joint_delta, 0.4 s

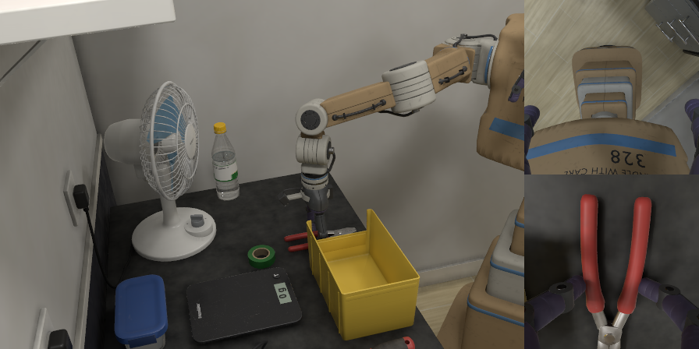R joints 103 0 113 75 70 15 -30, 432 -472 766, 0 0 -100, -71 -70 1, 45, tips 0 -30 146, 0 31 147. L joints 170 -17 -124 73 -22 85 -54, 281 -40 1123, 0 0 -100, 0 -100 0, 126, tips 0 75 146, 0 -74 147. Torso joints 382. Camera 1346 39 1565, -70 -50 -51, -54 84 -8

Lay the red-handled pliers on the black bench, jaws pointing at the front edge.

R498500501500499499501517t500491500i500509500 L500500500499500501500500
